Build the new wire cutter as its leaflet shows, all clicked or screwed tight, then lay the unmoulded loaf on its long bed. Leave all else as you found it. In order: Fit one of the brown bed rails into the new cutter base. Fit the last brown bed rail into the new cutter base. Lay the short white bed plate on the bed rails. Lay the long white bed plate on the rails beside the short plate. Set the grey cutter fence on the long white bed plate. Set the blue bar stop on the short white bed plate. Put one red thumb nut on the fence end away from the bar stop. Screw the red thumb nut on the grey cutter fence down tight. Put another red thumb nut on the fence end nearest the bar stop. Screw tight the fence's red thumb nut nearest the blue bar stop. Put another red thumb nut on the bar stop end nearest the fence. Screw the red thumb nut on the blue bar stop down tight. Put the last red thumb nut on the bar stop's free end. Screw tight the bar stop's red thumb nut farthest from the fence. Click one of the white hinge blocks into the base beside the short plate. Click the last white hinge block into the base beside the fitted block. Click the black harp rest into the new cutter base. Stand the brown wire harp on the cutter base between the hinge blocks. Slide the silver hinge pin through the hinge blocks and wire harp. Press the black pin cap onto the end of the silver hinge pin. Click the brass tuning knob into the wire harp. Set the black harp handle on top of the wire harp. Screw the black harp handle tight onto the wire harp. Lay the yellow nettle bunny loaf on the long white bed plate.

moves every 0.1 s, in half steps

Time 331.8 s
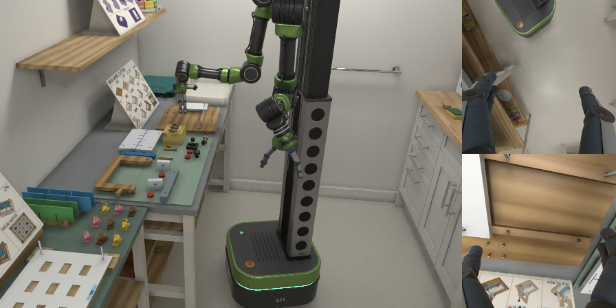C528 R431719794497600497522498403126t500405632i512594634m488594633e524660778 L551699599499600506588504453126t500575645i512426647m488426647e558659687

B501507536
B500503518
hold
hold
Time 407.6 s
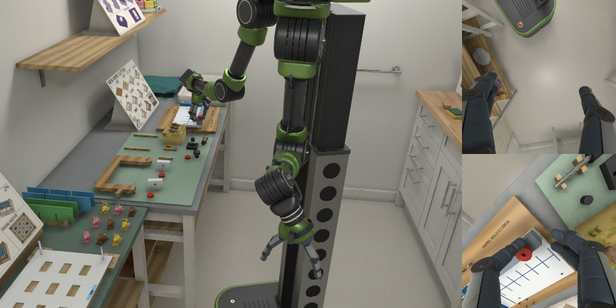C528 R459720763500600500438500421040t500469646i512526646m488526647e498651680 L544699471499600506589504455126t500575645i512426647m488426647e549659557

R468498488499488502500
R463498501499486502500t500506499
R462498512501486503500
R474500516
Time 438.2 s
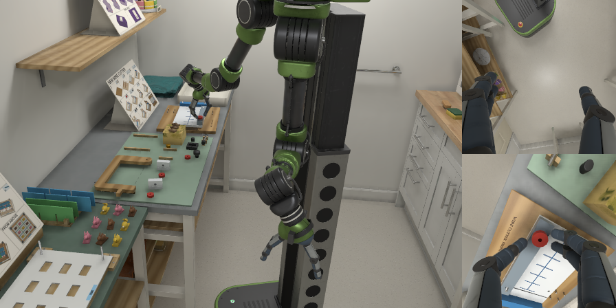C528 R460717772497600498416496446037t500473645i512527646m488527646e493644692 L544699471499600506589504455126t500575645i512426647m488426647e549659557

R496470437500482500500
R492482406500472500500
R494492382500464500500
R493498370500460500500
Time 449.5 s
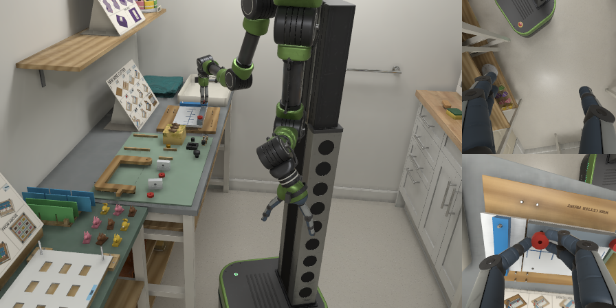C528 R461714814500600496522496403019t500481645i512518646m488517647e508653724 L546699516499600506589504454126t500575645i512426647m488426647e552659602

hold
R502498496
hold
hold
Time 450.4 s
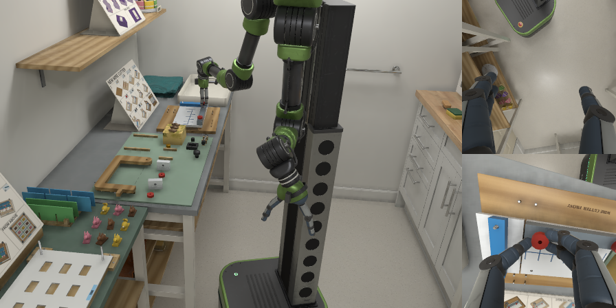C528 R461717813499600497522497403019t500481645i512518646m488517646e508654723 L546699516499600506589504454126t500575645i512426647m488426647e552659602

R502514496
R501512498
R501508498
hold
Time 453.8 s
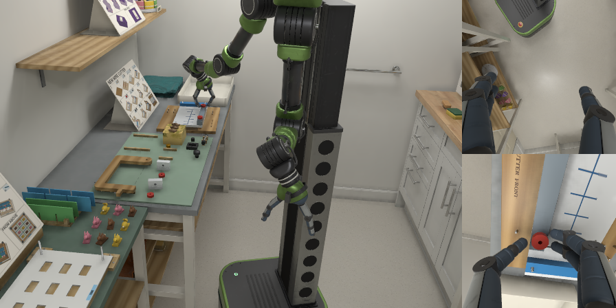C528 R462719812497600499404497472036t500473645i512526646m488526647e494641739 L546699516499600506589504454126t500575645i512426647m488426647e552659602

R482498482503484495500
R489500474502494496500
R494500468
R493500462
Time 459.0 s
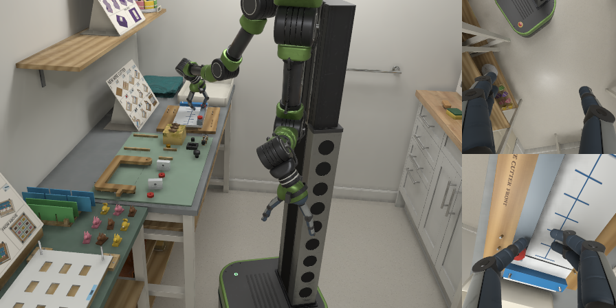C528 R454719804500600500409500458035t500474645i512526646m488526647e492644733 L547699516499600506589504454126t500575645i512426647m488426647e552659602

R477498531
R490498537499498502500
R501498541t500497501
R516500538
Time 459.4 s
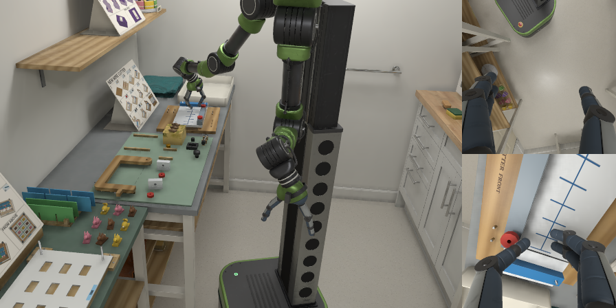C528 R450719810500600500409500458032t500477644i512526646m488526647e487638739 L546699516499600506589504454126t500575645i512426647m488426647e552659602

R528500528500498500500t500495502
R539498516t500493502
R545500501500498500500t500492502
R543500486500498500500t500492501
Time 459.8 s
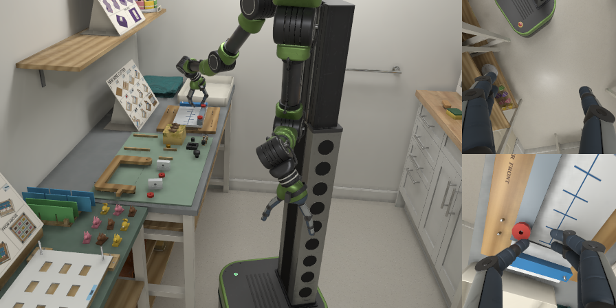C528 R454719814500600500410500456034t500475645i512526646m488526647e489638740 L546699516499600506589503454126t500575645i512426647m488426647e552659602

R539500473t500493501
R528500463
R518498460
R505500460500500500500t500502499
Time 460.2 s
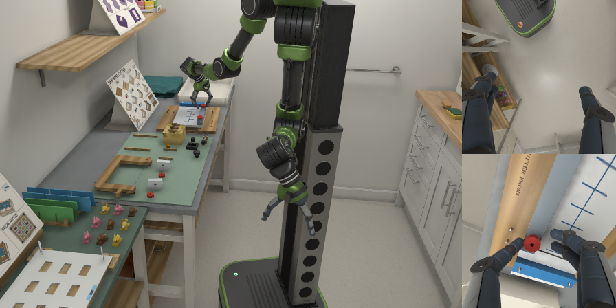C528 R460719809500600500410500456042t500468647i512526646m488526647e494644734 L547699516499600506589504454126t500575645i512426647m488426647e552659602

R494500463500498500500t500503499
R481500472t500504499
R472498481t500504499
R466498496
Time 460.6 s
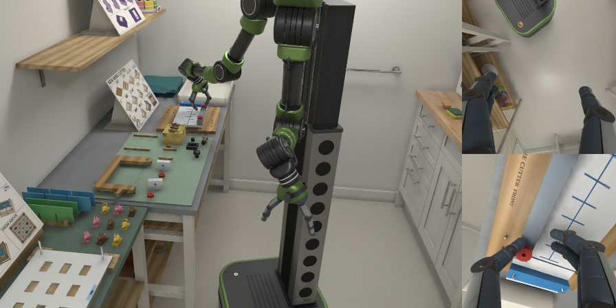C528 R457720804500600500411500455039t500470646i512526646m488526647e495646731 L546699516499600506589504454126t500575645i512426647m488426647e552659602

R464496508t500504500
R468496522502498501500
R474496534t500502500
R489500539
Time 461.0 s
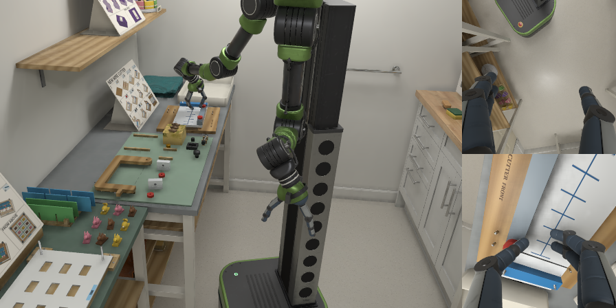C528 R451719806500600500411500455033t500476645i512526646m488526647e490642735 L546699515499600506589504454126t500575645i512426647m488426647e552659602

R501500541t500497501
R516500540499498502500
R526500532t500494501
R538500518500498500500t500493501
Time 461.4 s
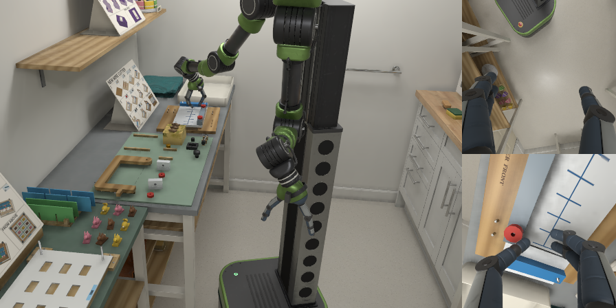C528 R452719813500600500411500454032t500477645i512526646m488526647e488638740 L546699516499600506589503454126t500575645i512426647m488426647e552659602

R544500502500498500500t500492501
R543500486t500492501
R540500476t500493501
R537496481499500502500
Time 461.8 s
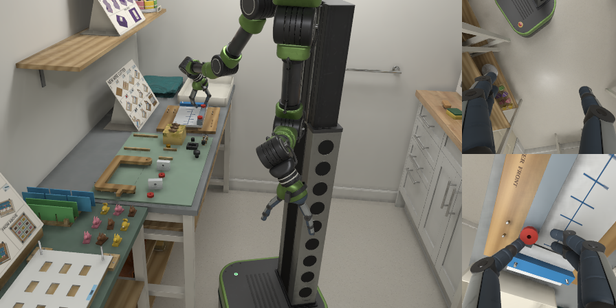C528 R458720813500600500412500453041t500468646i512526646m488526647e493642737 L546699516499600506589503454126t500575645i512426647m488426647e552659602

R533492497499494506500t500500501
R523494508499464506500t500503500
R512498508498428504500t500504500
R504498505500402500500t500504499
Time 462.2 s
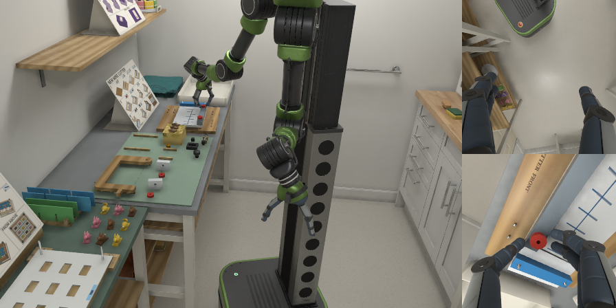C528 R461719812497600499421497439039t500470646i512526646m488526647e498646733 L546699516499600506589504454126t500575645i512426647m488426647e552659602

R502498501500392500500
R501496498502390501500
R501496498502388501500
R501500498502388501500
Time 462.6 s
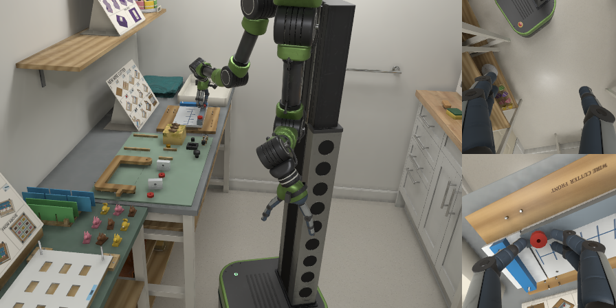C528 R461719812498600496473496404037t500472645i512526646m488526647e504651726 L546699516499600506589503454126t500575645i512426647m488426647e552659602

R503502499504394502500
R502502501504424502500
hold
hold
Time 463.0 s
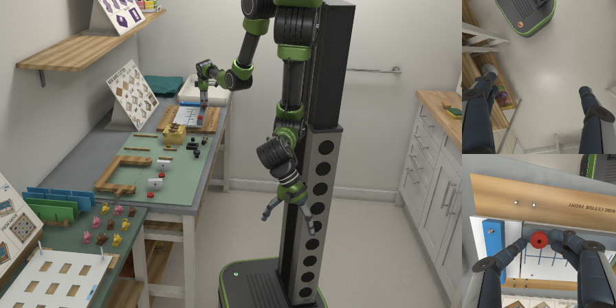C528 R461719813499600497521497402037t500472645i512526646m488526647e508653723 L546699516499600506589504454126t500575645i512426647m488426647e552659602

hold
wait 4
R504498497
hold
hold
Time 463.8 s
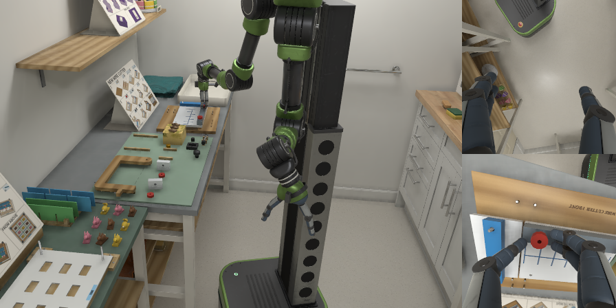C528 R461719812499600497522497403037t500472645i512526646m488526647e508654723 L546699516499600506589504454126t500575645i512426647m488426647e552659602

hold
R503498499500536500500
R503496499501572498500
R503494499501598498500
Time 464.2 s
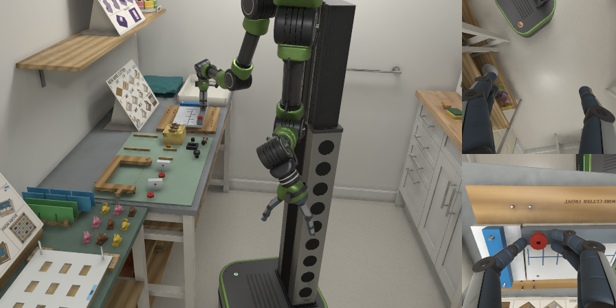C528 R461719812499600497499496400037t500472645i512526646m488526647e507653723 L547699516499600506589504454126t500575645i512426647m488426647e552659602

R502494501501608498500
R504496502501612498500
R504496502503614499500
R504498500503614499500
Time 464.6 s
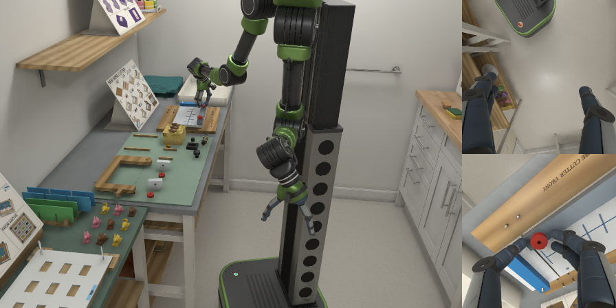C528 R462719812498600498439497421037t500472645i512526646m488526647e501649728 L546699516499600506589504454126t500575645i512426647m488426647e552659602

R503498499501606498500
R493498492502576496500
R485496485503540495500
R489498474
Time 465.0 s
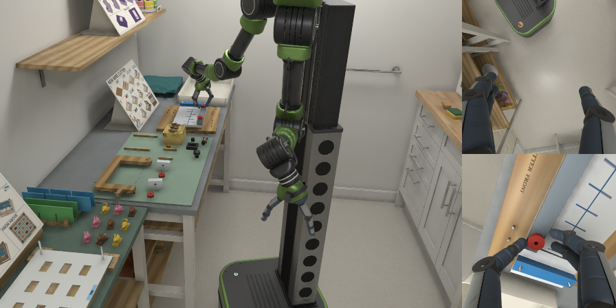C528 R460719811499600500412499452037t500472645i512526646m488526647e495644735 L546699516499600506589504454126t500575645i512426647m488426647e552659602

R496498469
R499500463
R493498462498500499500t500503500
R481498468
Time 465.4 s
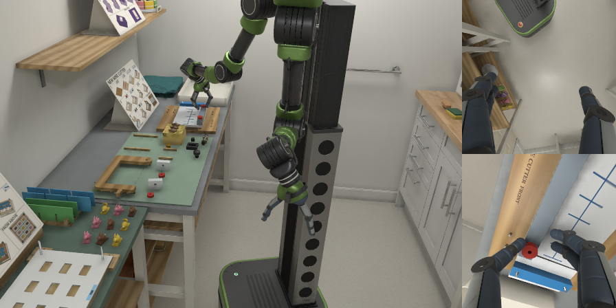C528 R459719806500600500412500453038t500471646i512526646m488526647e496646731 L547699516499600506589504454126t500575645i512426647m488426647e552659602

R471498478500500500500t500504500
R465500493
R465500507t500503499
R468498522
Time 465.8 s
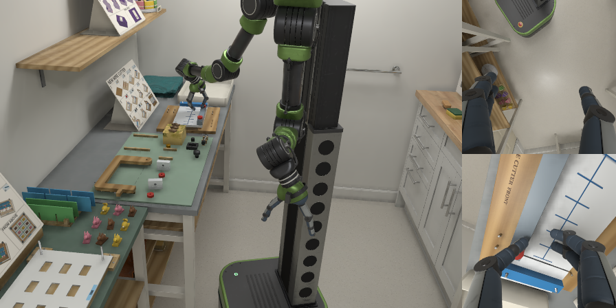C528 R454720804501600500412501453034t500475645i512526646m488526647e493645731 L546699515499600506589504454126t500575645i512426647m488426647e552659602

R474498532
R487500538t500498500
R498500542
R516500540t500495501
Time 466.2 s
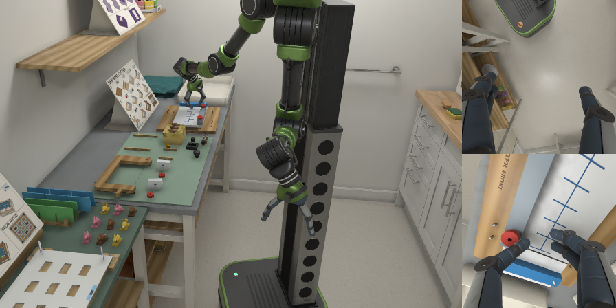C528 R451720810500600500412500453032t500477644i512526646m488526647e488640737 L546699516499600506589504454126t500575645i512426647m488426647e552659602

R528500533t500494502
R538500518t500493502
R546500503t500492502
R543500486t500492502
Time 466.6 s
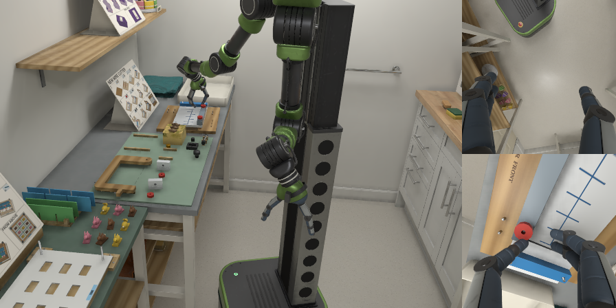C528 R455719814500600501412500453036t500473646i512526646m488526647e490639739 L546699516499600506589503454126t500575645i512426647m488426647e552659602

R542502476t500493501
R536498483498500504500
R533494497497494505500t500500499
R521494507497464505500t500503499
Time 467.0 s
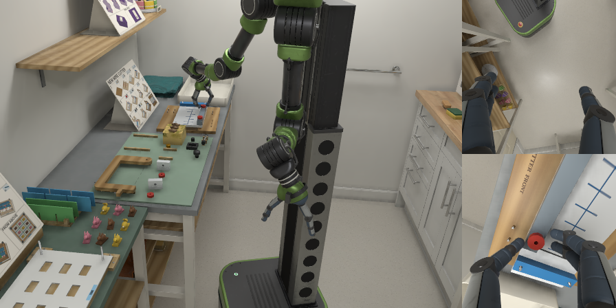C528 R461719812498600499413498451041t500468646i512526646m488526647e495644735 L546699515499600506589504454126t500575645i512426647m488426647e552659602

R512498506498430504500t500504499
R504498505499404502500t500504500
R502498501502392501500
R501496498502388501500
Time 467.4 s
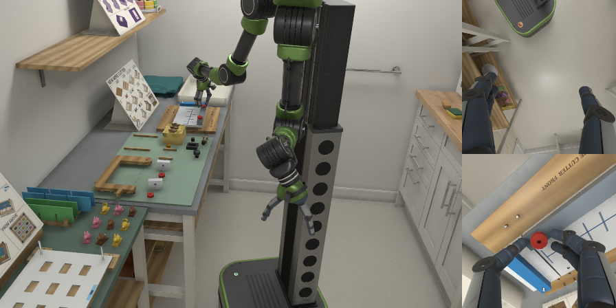C528 R461719812498600497451496413037t500472646i512526646m488526647e501649729 L546699516499600506589503454126t500575645i512426647m488426647e552659602

R501496498502388501500
R501500498502388501500
R502502501502394501500
R502502501504424502500
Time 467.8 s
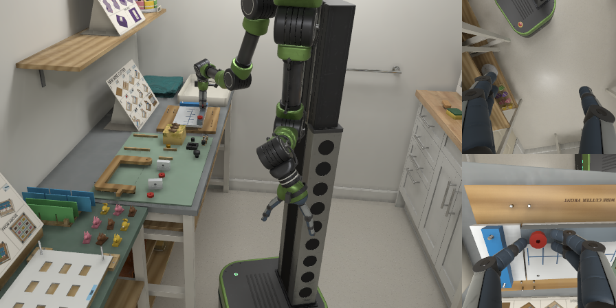C528 R461720812500600496511496401037t500472646i512526646m488526647e507653724 L546699516499600506589504454126t500575645i512426647m488426647e552659602

hold
hold
hold
hold
hold
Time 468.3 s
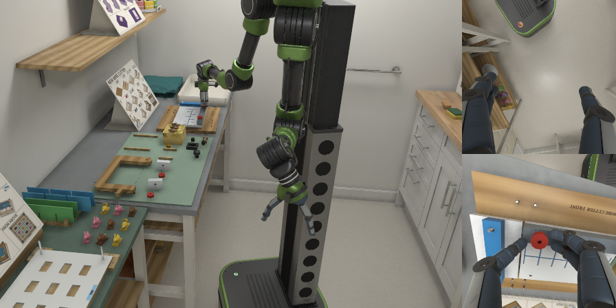C528 R461720812500600497522497403037t500472646i512526646m488526647e508654723 L546699516499600506589504454126t500575645i512426647m488426647e552659602

Rt500505500i500496501m500495500
hold
Rt500505500i500496500m500495500
Rt500505500i500494500m500495500
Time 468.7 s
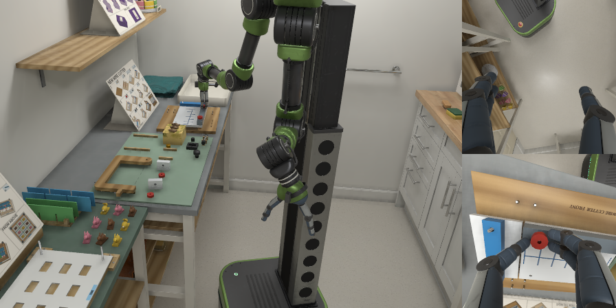C528 R461720812500600497522497403027t500478646i512522647m488521647e508654723 L546699516499600506589504454126t500575645i512426647m488426647e552659602

Rt500505500i500494500m500495500
Rt500505500i500495500m500495500
Rt500501500i500494500m500495500
Ri500499499m500495500
Rt500500499m500498500
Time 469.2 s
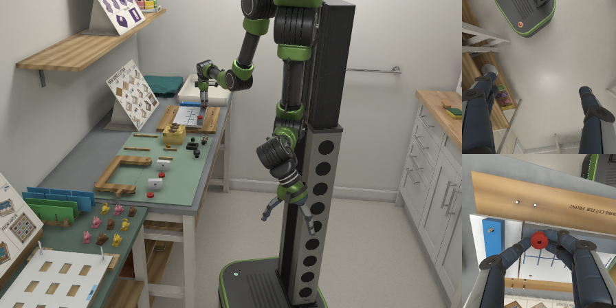C528 R461720812500600497522497403020t500479646i512518647m488516647e508654723 L546699516499600506589504454126t500575645i512426647m488426647e552659602

Rt500509497i500494498m500496498
Rt500515495i500489497m500492497
Rt500515495i500489497m500492497
R503498499500518500500m500492497
R504498497498550499500
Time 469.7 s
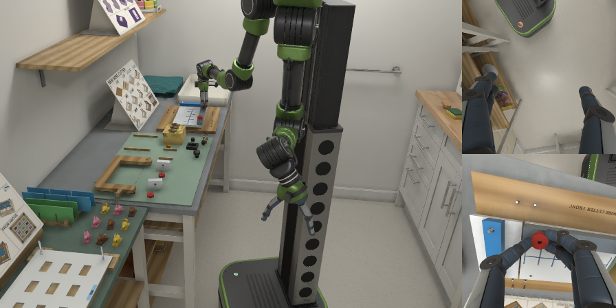C528 R461720813500600497520497402017t500482645i512518647m488515646e508653723 L546699516499600506589504454126t500575645i512426647m488426647e552659602

R504498497498580499500
R504498497501596498500i500489496m500491497
R505498498501604498500t500515494i500488496m500490496
R505498498501606498500t500517493i500486495m500489495
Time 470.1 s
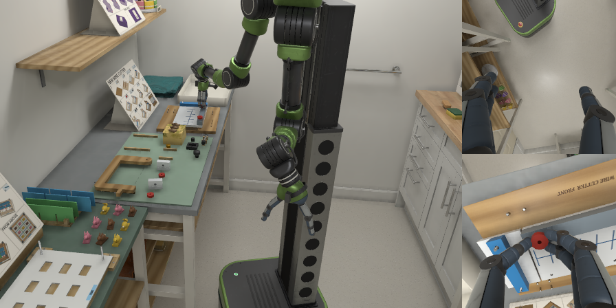C528 R461720813498600497471496404017t500482645i512517647m488515646e504651726 L546699516499600506589504454126t500575645i512426647m488426647e552659602

R506498497501606498500m500488495
R506498497501606498500t500517493
R506498497501606498500t500515494i500487495m500489496
R505498496501606498500t500514495i500488496m500490497
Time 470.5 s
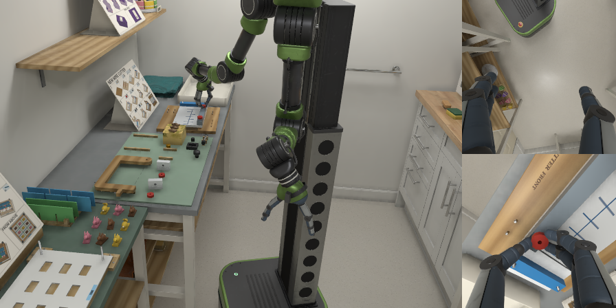C528 R462720813497600498421497438017t500482645i512517647m488515646e498646733 L546699516499600506589504454126t500575645i512426647m488426647e552659602

R505496496501606498500t500515494i500487495m500489496
R505496496500604500500t500512496i500490497m500491497
R505496496498586499500t500514495i500488496m500490496
R505496496498554499500t500515494i500487495m500488495
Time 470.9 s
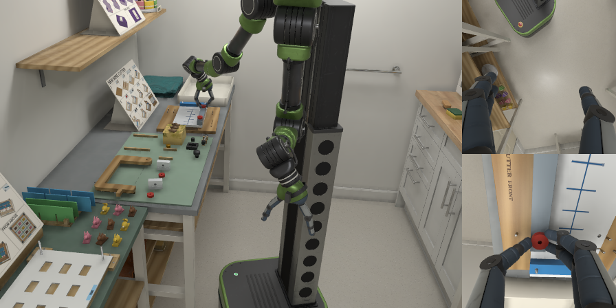C528 R462720813497600501400497493017t500482645i512517647m488515646e492639742 L546699516499600506589504454126t500575645i512426647m488426647e552659602

Rt500514495i500488496m500490496
Rt500515494i500487495m500488495
Rt500517493i500485495m500487495
hold
